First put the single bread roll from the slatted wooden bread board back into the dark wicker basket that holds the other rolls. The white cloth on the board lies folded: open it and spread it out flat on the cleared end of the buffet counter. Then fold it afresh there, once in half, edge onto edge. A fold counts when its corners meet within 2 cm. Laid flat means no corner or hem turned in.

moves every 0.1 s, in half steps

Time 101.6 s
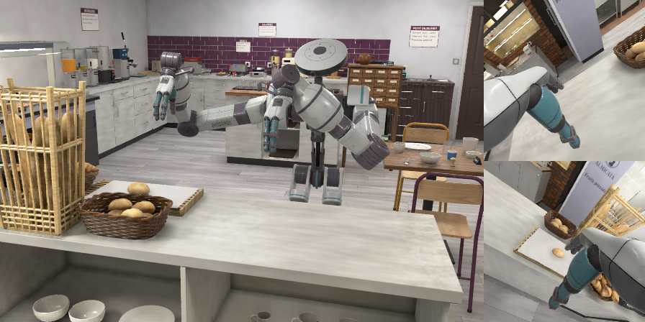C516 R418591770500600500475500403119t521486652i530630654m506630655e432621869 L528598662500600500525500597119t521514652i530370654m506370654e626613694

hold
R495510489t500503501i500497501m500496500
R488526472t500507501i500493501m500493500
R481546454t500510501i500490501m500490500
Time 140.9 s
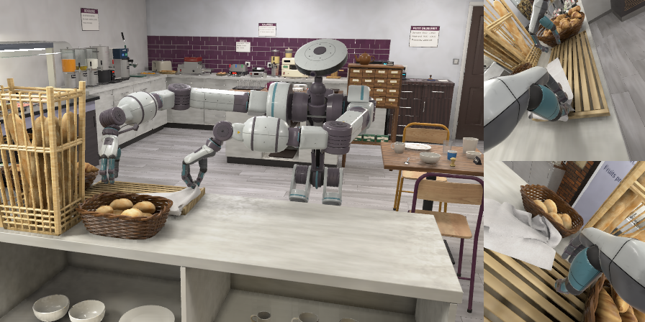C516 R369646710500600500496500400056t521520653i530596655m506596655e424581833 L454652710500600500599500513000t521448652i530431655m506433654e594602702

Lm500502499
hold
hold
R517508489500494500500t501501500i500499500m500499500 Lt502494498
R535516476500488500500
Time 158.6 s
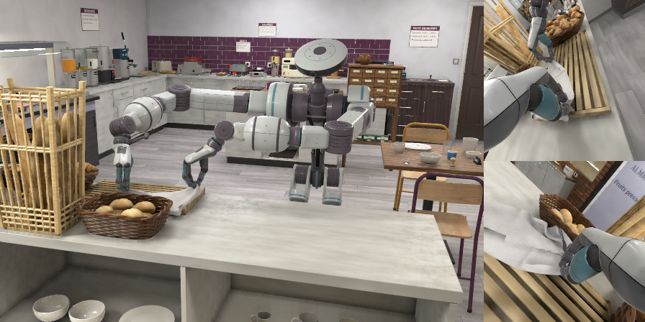C516 R384653703499600494506494400000t521555650i530567653m506568652e424582832 L455651709498600494599502512000t520448652i530431655m506434653e595601702

R516488553480520501500 L515490499479504504500
R518490554478520500500 L516490496478504505500
R517490552478520500500 L518492495479504504500t502493498i500508497m500502500
R515490551478520500500 L517492494479504504500t502494498i500507497
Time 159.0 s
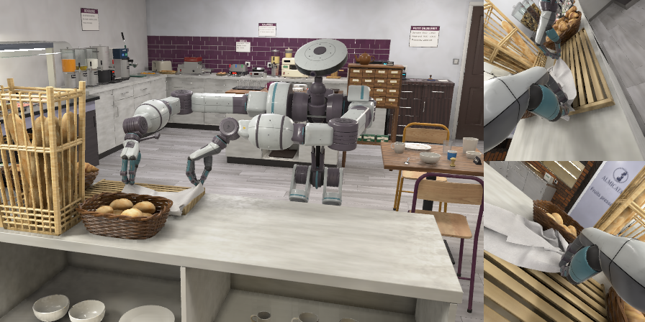C516 R388650714496598479491479403000t521555650i530567653m506568652e425591855 L458649708495598479599507508000t520448652i530431655m506434654e599598700

R518490549478520500500 L519492493479504504500t502493498
R529486539476518501500 L528486488479502506500t502494498e529480487
R542480526476516501500 L539482480477500507500i499507498e547478483
R561470496477512503500 L560474463478496509500t502493498e565482478
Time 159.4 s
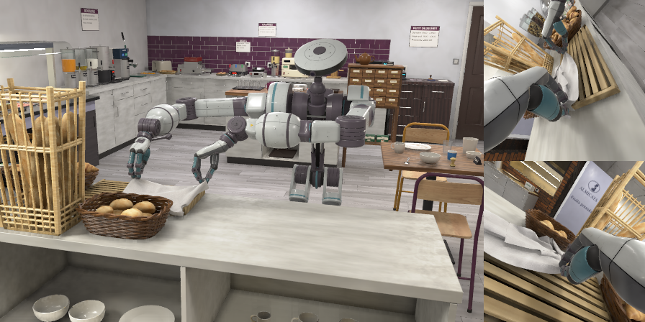C516 R394646720491592463479462410000t521555650i530567653m506568652e430602873 L465646704490592463599513506000t520448652i530431655m506434654e606594697

R578466469478506505500 L576470450479494508500t502491497i499509497m500502499e579488475
R586466449479502504500 L585466441482492509500t502489496i499510496m500503498e591490476
R584466444479500504500 L584466439483490511500t503487495i500511496m500504498e593492480
R581464443482500505500 L581462443483490511500t503485495i500512495e587490485
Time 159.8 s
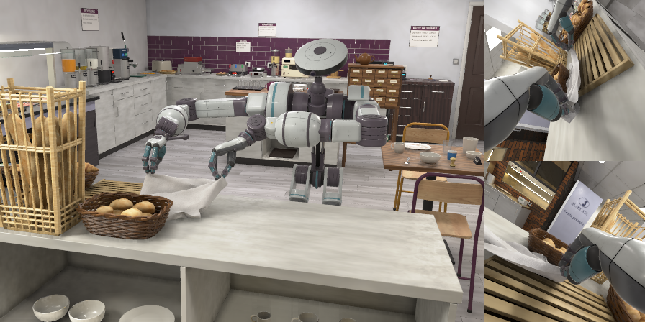C516 R412638710487585449479448417000t521555650i530567653m506568652e430604874 L482638691485585450597523510000t520448652i530431655m506434654e624592692

R582464445484500504500 L580464446484490508500t503484494i499514495m501505498e584494489
R579456444484500504500 L578456442486490507500e586488492
R576450443487498502500 L576452441490490507500e579484496
R569442442492498502500 L569442442494490505500t503486495i500512495m500504498e573476499
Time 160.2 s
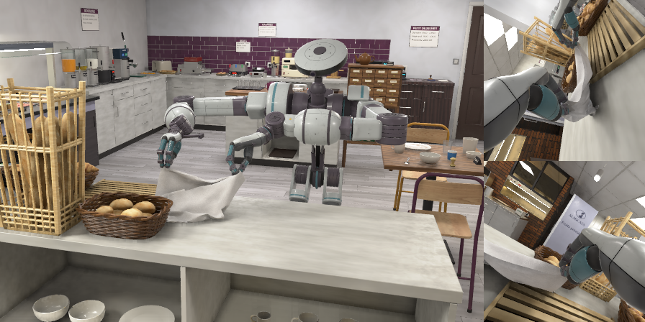C516 R428628697485579441480439423000t521555650i530567653m506568652e427599865 L499628679484579441594530514000t520448652i529432655m506435654e643590690

R561436444 L561436444497492504500t502492497i500508497m500502499e568470501
R554426448 L553424446502492504500t502494498i500507497m500501499e558460504
R549418450502500499500 L548420449505492502500e550452506
R543412451506500499500 L543412451507494501500e540442509
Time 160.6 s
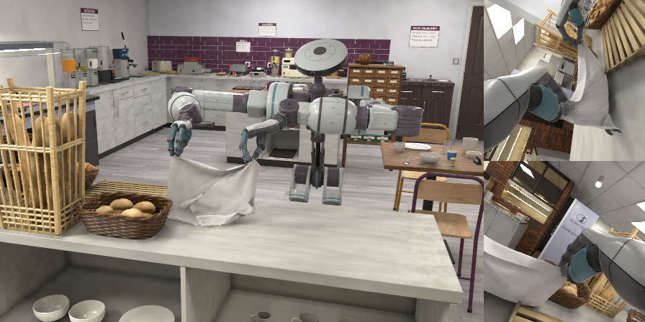C516 R440612686485580441480439423000t521555650i530567653m506568652e425585852 L510612667485580442593531520000t520448652i530431655m506434654e656582691

R538406451510500497500 L538408451509494500500e534444510
R535406453512500496500 L535406453513494500500t502493498e523444511
R533406454513500498500 L533406454515494499500e519446511
R533404454513500498500 L532404452513494500500t502491497i499509497m500503499e516448510
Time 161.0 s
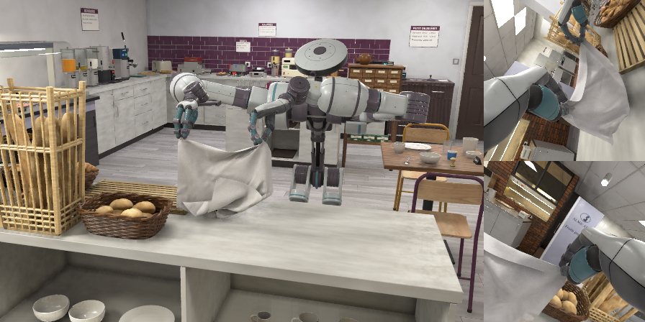C516 R447592676487585448479447418000t521555650i530567653m506568652e426566838 L518592658488585449592529526000t520448652i530431655m506434654e662570693

R532404457514500497500e525412438 L532406452513494500500t502489497i499510497e513452512
R531402455513502498500 L534404451513494500500t502487496i499512496m500504499e508456512
R533406454513500498500 L533408454513494500500t503485495i500513495m500504498e503464510
R535400453512500496500 L533402454512494501500t503483493i500515494m500505497e497458511
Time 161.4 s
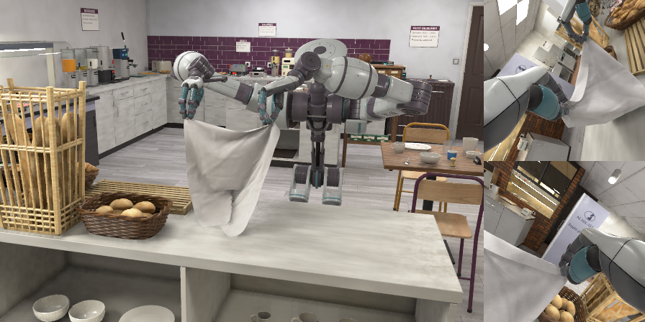C516 R454571666489590457478456413000t521555650i530567653m506568652e433547825 L525572648489590457591526533000t520448653i530431655m506434654e663561695

R534408456512500496500 L533408454513494500500e492460511
R530408458511500499500 L531406455512494501500m501505498
R528412459511500499500 L528414459511494499500t503483494
R521432467508502498500 L522434469508496498500
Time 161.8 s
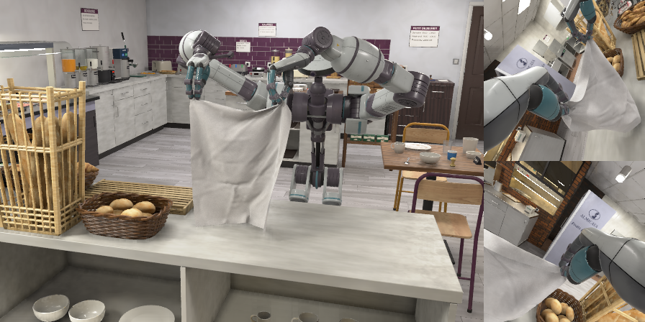C516 R461553658491593465477464409000t521555650i530567653m506568652e442532812 L531553640491593466590523538000t521448652i531432655m506435654e661553697

R515454477505500497500 L515454477504498500500
R506478490502500499500 L507478487
L501492497500498500500t502486495i498512496m500504498
Lt501492497i498509497m500502499
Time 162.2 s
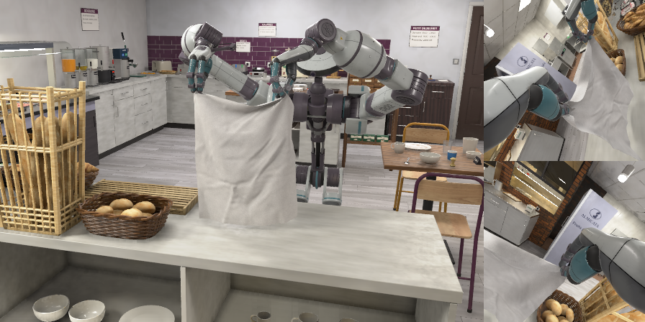C516 R462549656492594467477466409000t521555650i530567653m506568652e446528808 L533549637491594467589522540000t521448653i531432655m506435654e659551698

R498500501 L498500501t501494498i498508497
Lt502493498
hold
hold
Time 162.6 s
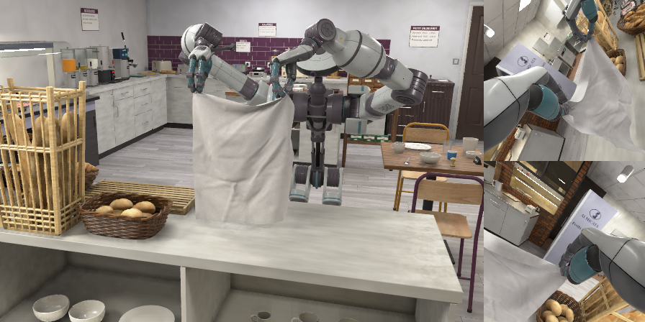C516 R462549656492594467477466409000t521555650i530567653m506568652e446528808 L533549637491594467589522540000t520448653i530432655m506435654e659551698

R498502501
hold
hold
L499502498
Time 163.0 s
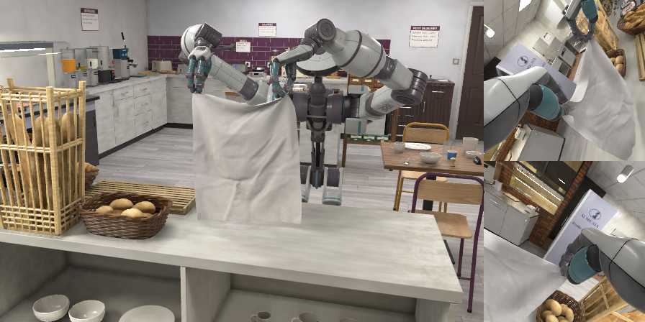C516 R462549656492594467477465409000t521555650i530567653m506568652e446528808 L533549637491594467589522540000t520448653i530431655m506434654e659551698

hold
hold
hold
L501498502
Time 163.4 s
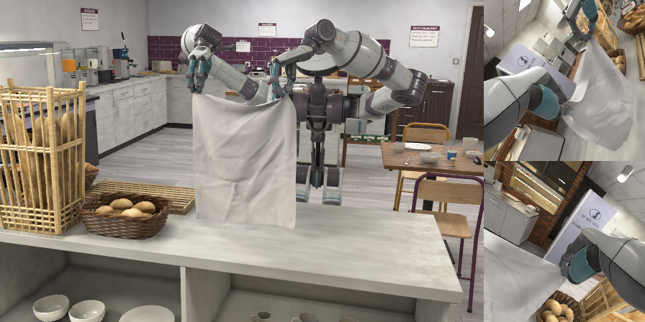C516 R462549656492594467477466409000t521555650i530567653m506568652e446528808 L533549637491594467589522540000t520448653i530431655m506434654e658551698

hold
hold
hold
hold
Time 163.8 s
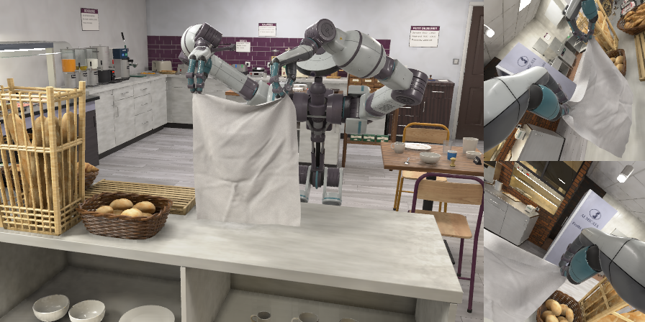C516 R462549656492594467477466409000t521555650i530567653m506568652e446528808 L533549637491594467589522540000t520448653i530431655m506434654e659551698

hold
hold
hold
hold
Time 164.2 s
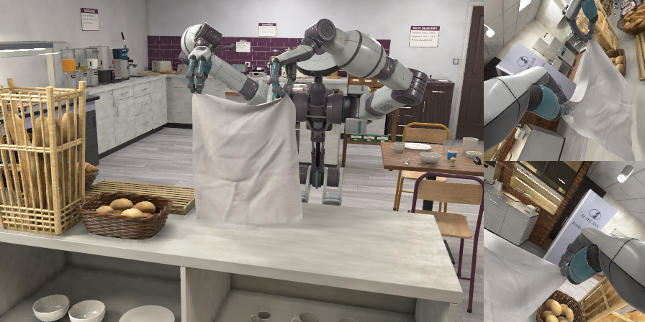C516 R462549656492594467477466409000t521555650i530567653m506568652e446528808 L533549637491594467589522540000t520448653i530431655m506434654e659551698

hold
hold
hold
hold
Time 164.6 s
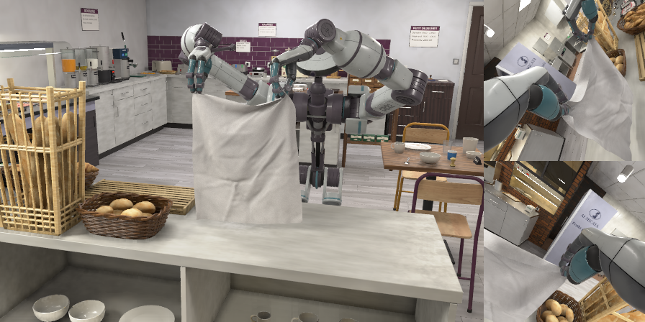C516 R462549656492594467477466409000t521555650i530567653m506568652e446528808 L533549637491594467589522540000t520448653i530431655m506434654e659551698

hold
hold
hold
hold
